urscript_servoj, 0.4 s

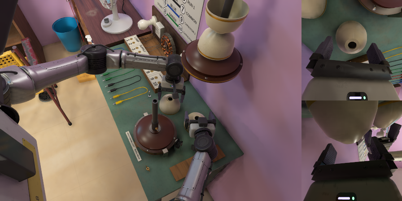R joints 49 8 -58 56 104 -28 115, 675 71 87, 43 85 -31, -89 45 0, 94. L joints 64 30 -71 63 81 -86 85, 620 221 75, -14 -19 -97, -82 57 0, 94. Torso joints 325. Base. Camera 308 -250 866, 23 52 -83, 90 -43 -2
servoj([0.8599, 0.1370, -1.0091, 0.9793, 1.8151, -0.4810, 1.9990]) # right
rq_move(1) # right
servoj([1.1198, 0.5170, -1.2337, 1.1002, 1.4184, -1.5068, 1.4856]) # left
rq_move(1) # left
set_torso([0.325])
set_base([0.000, 0.000, 0.0000])

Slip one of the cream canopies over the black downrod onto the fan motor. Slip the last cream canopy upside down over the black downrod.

servoj([0.8209, 0.0922, -0.9434, 0.8918, 1.8615, -0.5151, 1.8612]) # right
servoj([1.0896, 0.4996, -1.2373, 1.0629, 1.3952, -1.4649, 1.4682]) # left
set_base([0.000, 0.000, 0.0002])
